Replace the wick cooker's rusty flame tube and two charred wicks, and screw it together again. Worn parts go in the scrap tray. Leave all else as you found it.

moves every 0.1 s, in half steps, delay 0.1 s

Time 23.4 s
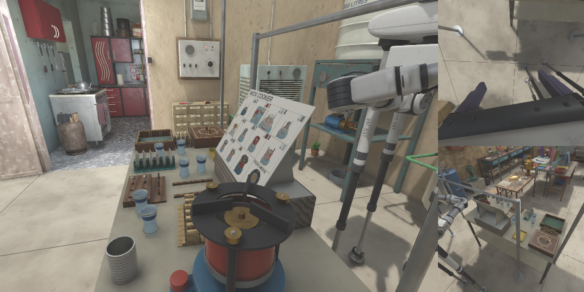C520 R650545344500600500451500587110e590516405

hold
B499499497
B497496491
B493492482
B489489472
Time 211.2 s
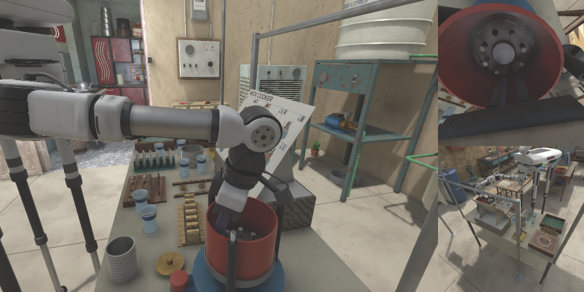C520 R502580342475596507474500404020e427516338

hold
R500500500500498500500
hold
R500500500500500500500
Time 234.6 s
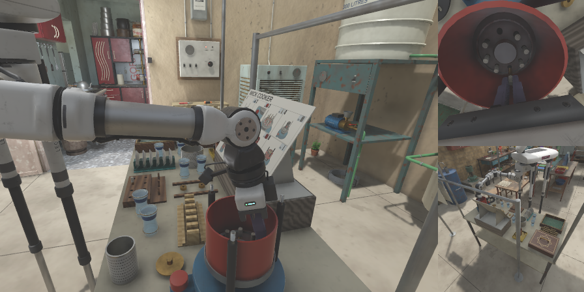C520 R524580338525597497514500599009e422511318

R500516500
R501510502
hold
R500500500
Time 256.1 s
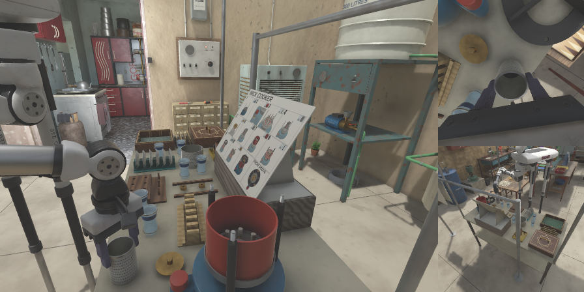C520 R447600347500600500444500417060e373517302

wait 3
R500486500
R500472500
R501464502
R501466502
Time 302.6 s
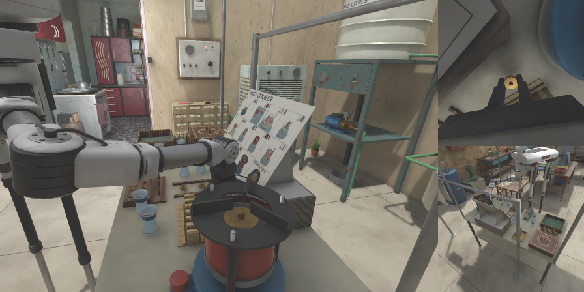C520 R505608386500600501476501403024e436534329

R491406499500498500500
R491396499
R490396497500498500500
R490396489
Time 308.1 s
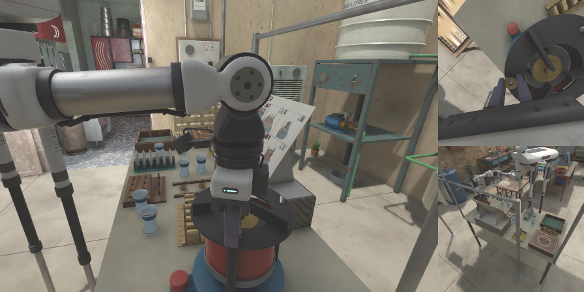C520 R507561319500600500530500595024e417510315

R500504500500622500500
R500504500502622499500
R500504500502620499500
R499504498500620500500
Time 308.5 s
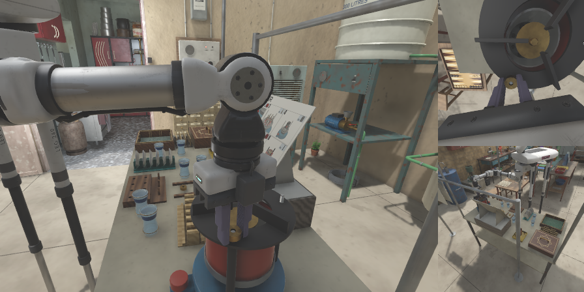C520 R507562319500600500593500538024e417508315

R499504498500620500500
R500504500500620500500
R500504500500620500500
R500504500500620500500e498496501
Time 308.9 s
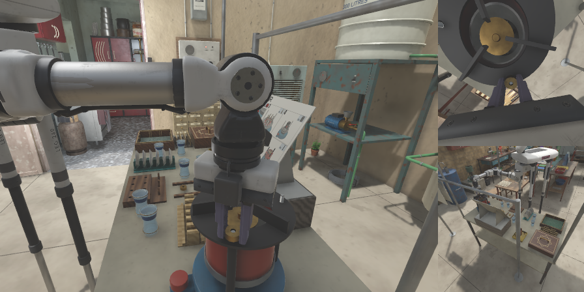C520 R507562320500600500589500454024e417506316

R497504499500612500515
R497504499500572500510
R497504499500528500500
hold
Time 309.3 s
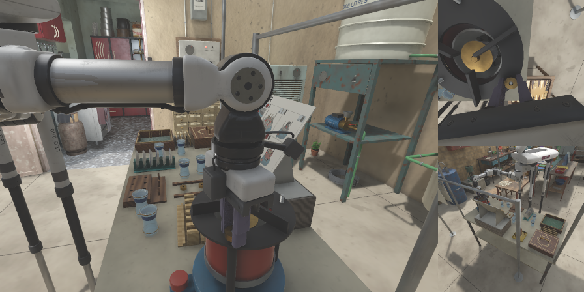C520 R507562320500600500544500410024e417504316

hold
R500500500
R501498502499492498500
R501498502500452500500
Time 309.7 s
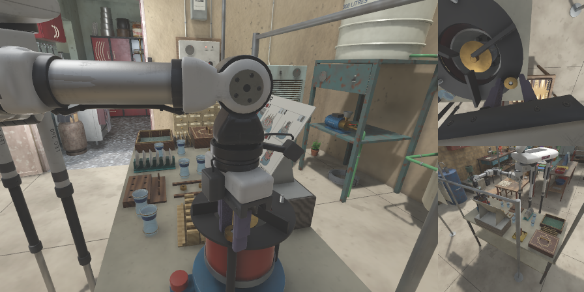C520 R507562320500600500545500411034e416504316

R500500500500406500500
R500500500500382500500
R500500500500378500500
R502500499500378500500
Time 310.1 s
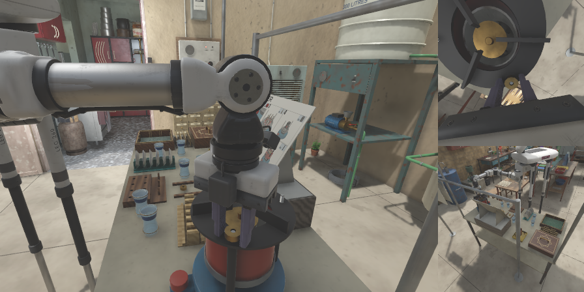C520 R507562320500600500595500468034e416506315

R502500499500378500500
R500500500500378500500
R500500500498378501500
R500500500497378499500
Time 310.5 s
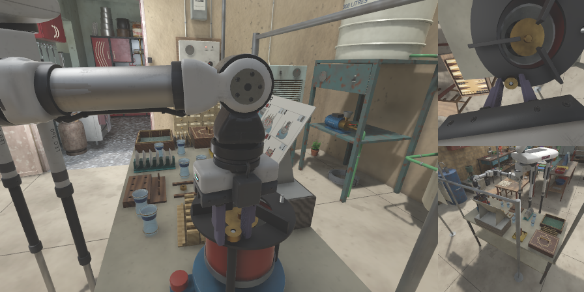C520 R507562319500600500590500544034e417508315

R500500500500378500500
R500500500500378500500
R500500500500378500500
R500500500500378500500
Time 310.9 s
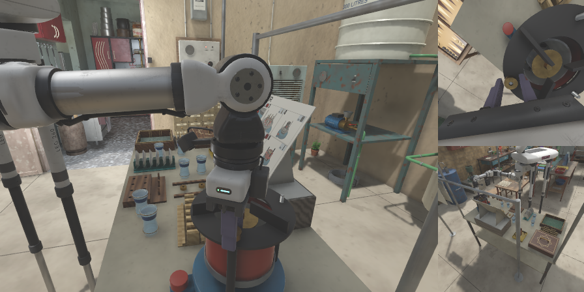C520 R507562319500600500522500598034e417509315

R500500500500378500500
R500500500500378500500
R500500500500378500500
R500500500500378500500
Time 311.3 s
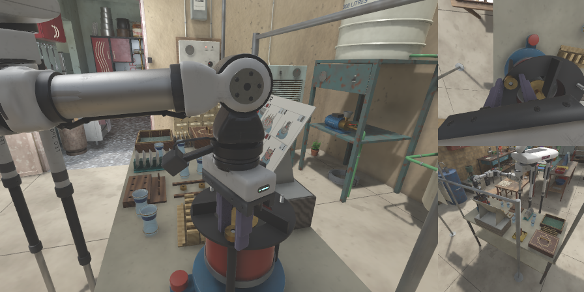C520 R507562320500600500437500578034e417511315

R500500500500378500500
R500500500498378501500
R499500498498378501500
R500500500500378500500
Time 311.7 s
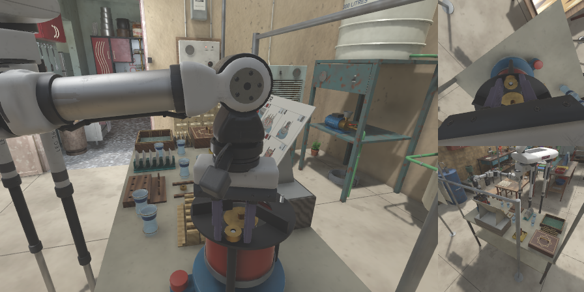C520 R507562320500600499401500488034e417512315

R500500500500378500500
R500500500500378500500
R500500500500386500466
R500500500500428500500
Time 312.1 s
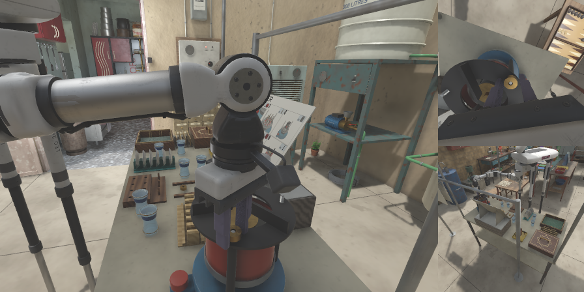C520 R507562320501600500437500422034e417513315

R500498500498472501500
hold
hold
hold
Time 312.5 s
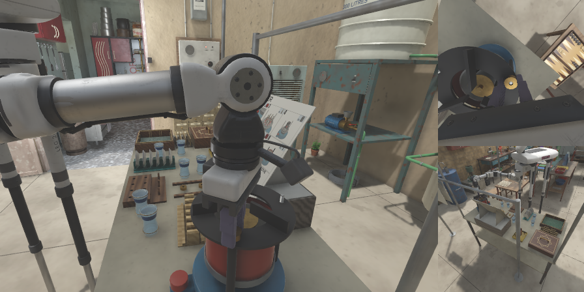C520 R507562320500600500456500410024e417513315

hold
hold
R499498498
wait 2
R499498498500550500500e500502500
R499498498500600500500
R499498498500622500500
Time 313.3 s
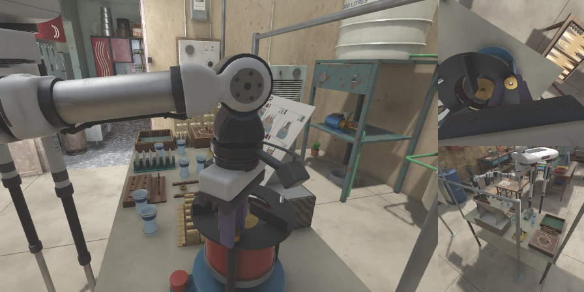C520 R507562320500600500436500423024e417513315

R499498498500624500500
R499498498502624499500
R499498498502624499500
R499498498500624500500
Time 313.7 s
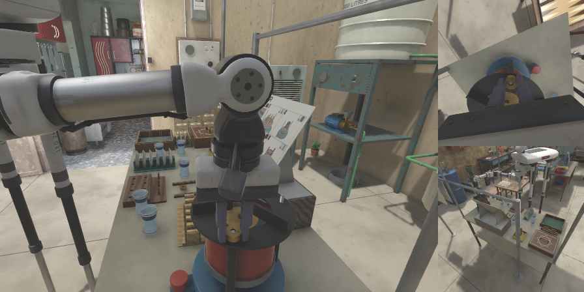C520 R507562320500600500400500502024e417512315

R499496498500624500500e500498500
R499496498500622500500
R499496498500622500500
R499496498500624500500
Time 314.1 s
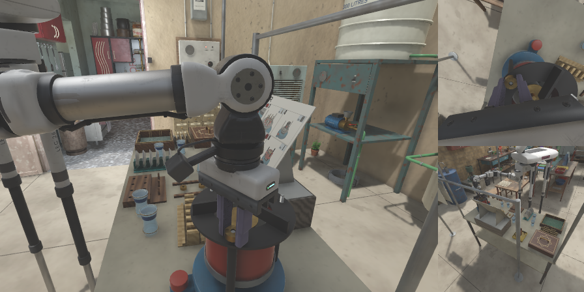C520 R507562320500600500439500579024e417512315

R499496498500624500500
R499496498500622500500
R499496498500622500500
R499496498500624500500
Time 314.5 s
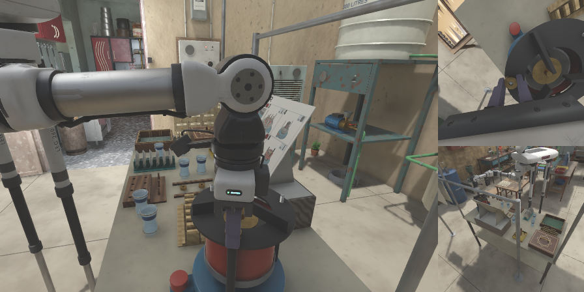C520 R507562319500600500524500597024e417510315

R500496500500624500500
R500496500500624500500
R499496498500622500500e498496501
R499496498500622500500
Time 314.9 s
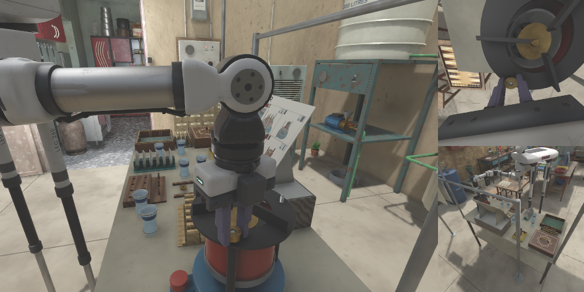C520 R507562319500600500591500541024e417508315

R499496498500622500500
R500496500500622500500
R500496500500622500500
R500496500500622500500
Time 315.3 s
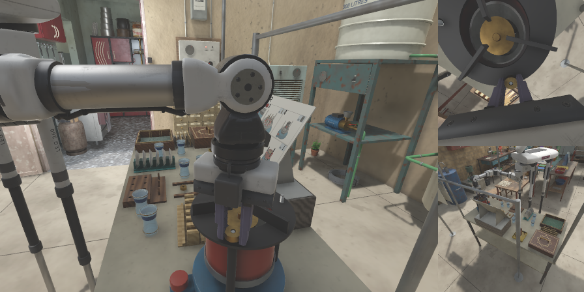C520 R507562319500600500584500445024e417506316

R500496500500614500515
R499496498500574500510
hold
hold
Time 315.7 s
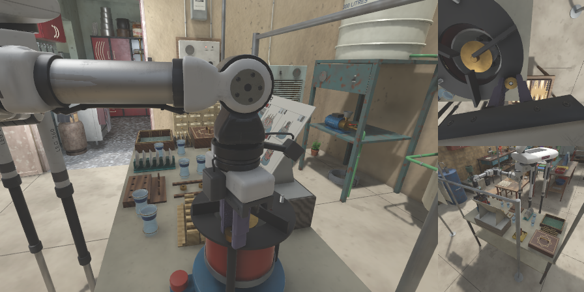C520 R507562320500600500543500410024e417504316

R500498500
R501502502500500500500
R501502502500492500500
R500500500500450500500
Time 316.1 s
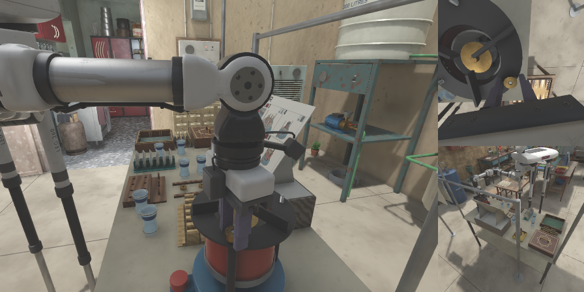C520 R507562319500600500543500410034e417504316

R500500500500404500500
R500502500500382500500
R500502500500378500500
R500500500500378500500
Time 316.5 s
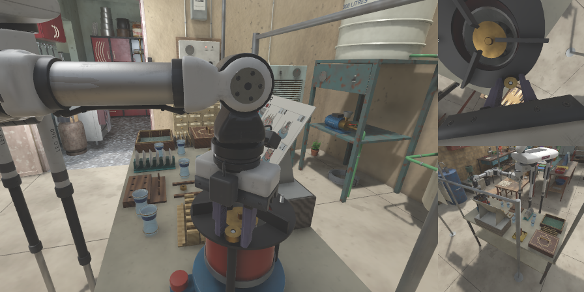C520 R507562319500600500595500468034e417506316

R500500500500378500500
R500500500500378500500
R500500500500378500500
R500500500499378498500
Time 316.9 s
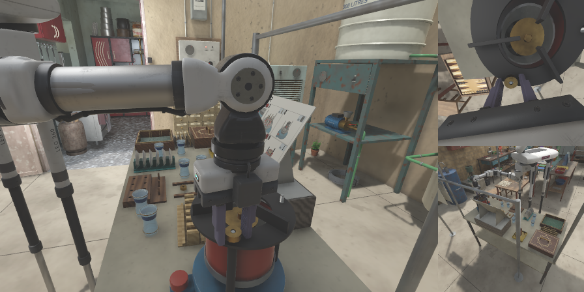C520 R507562319500600500584500554034e417508315

R500502500499378498500
R500500500498378501500
R500500500498378501500
R500500500500378500500
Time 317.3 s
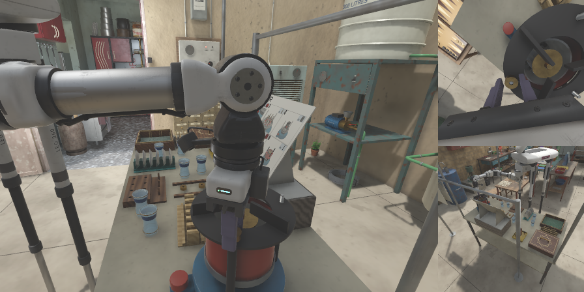C520 R507562319500600500522500598034e417509315

R497500499500378500500
R500500500500378500500
R500500500500378500500
R501500502500378500500
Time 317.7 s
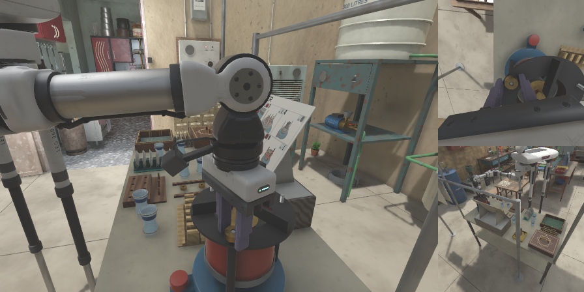C520 R507562319500600500437500578034e417511315

R500500500500378500500
R500500500498378501500
R500500500498378501500
R500500500500378500500
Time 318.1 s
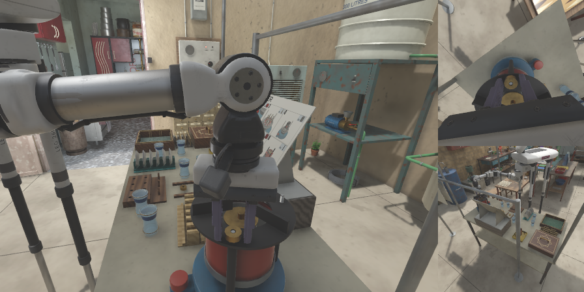C520 R507562319501600499401500488034e417512315

R500500500501378502500
R500500500500378500500
R501500502500386500466
R500500500500428500500
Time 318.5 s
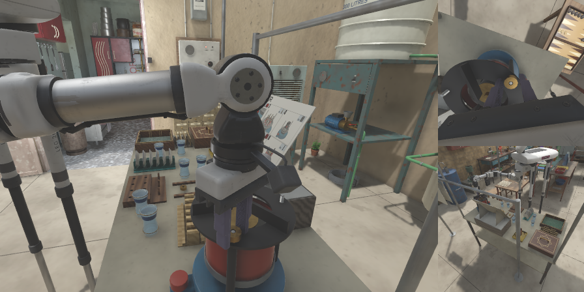C520 R507562320501600500438500422034e417513315

hold
R499500498500496500500
hold
hold
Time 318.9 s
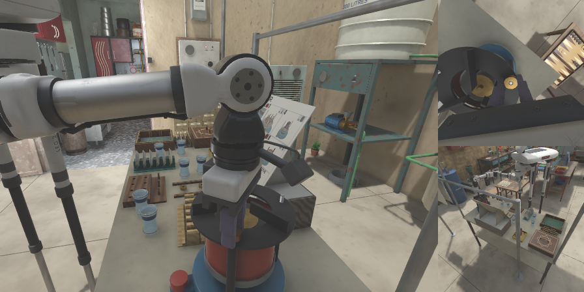C520 R507562320500600500456500410025e417513315

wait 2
R500500500500550500500e497504499
R500500500500600500500
R500500500500620500500
R499500498500622500500
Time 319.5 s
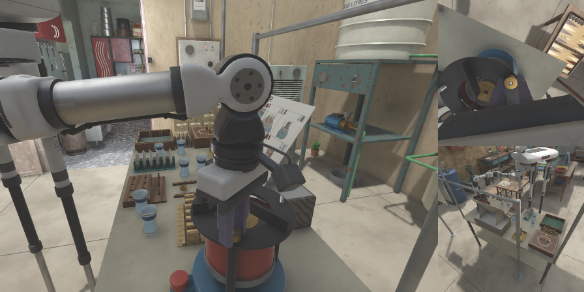C520 R507562320500600500428500431025e417513315

R499500498500622500500
R499500498500622500500
R499500498500622500500
R499500498500622500500
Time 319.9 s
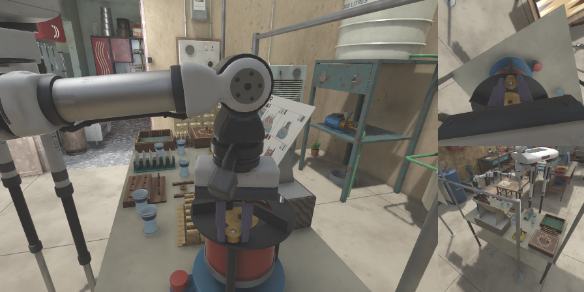C520 R507562319500600500403500524024e417512315

R500500500500622500500
R500500500500622500500e496502499
R500500500500622500500
R500500500500622500500
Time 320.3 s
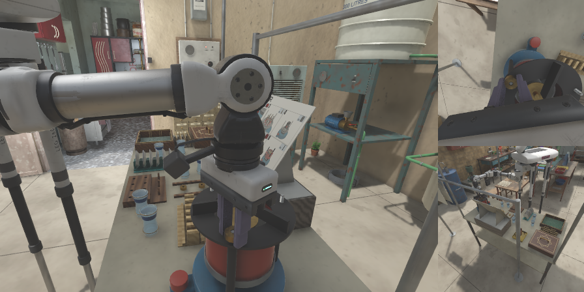C520 R507562319500600500448500586024e417511315

R500500500500624500500
R500500500500624500500
R500500500499622498500
R500500500499622498500
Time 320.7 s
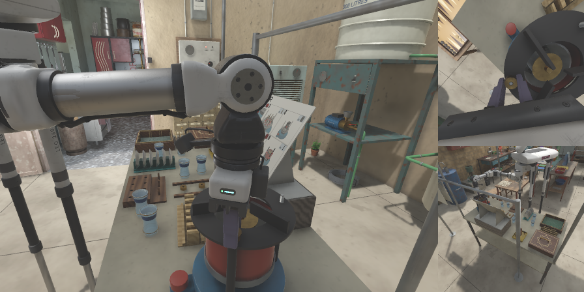C520 R507562319500600500535500594024e417510315

R499500498500622500500
R499498498502622499500
R501498497502622499500
R499498498500622500500
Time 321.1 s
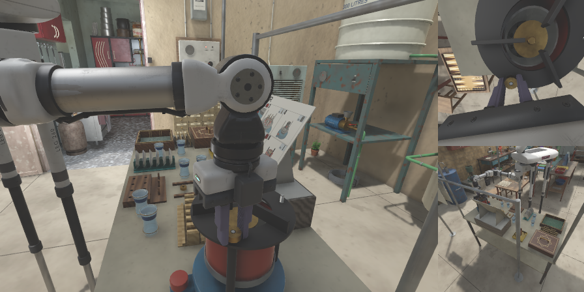C520 R507562320500600500595500531024e417508315

R499498498500622500500
R499498498500622500500e498494501
R499498498500622500500
R499500498500614500514
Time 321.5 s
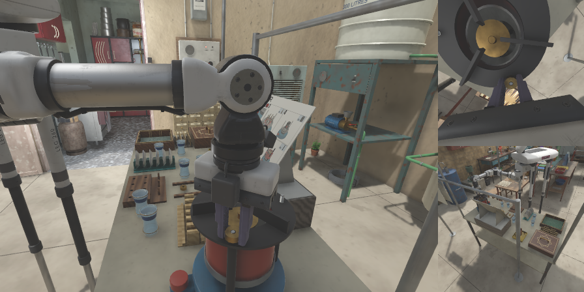C520 R507562320500600500584500445024e417506316

R499500498500574500510
hold
hold
R500500500500492500500
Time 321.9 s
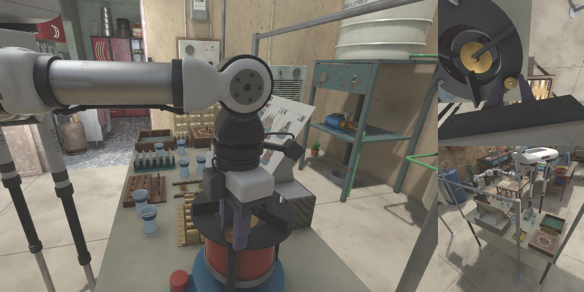C520 R507562319500600500542500409037e417505316

R500500500500450500500
R500500500500404500500
R500500500500382500500
R500500500498378501500
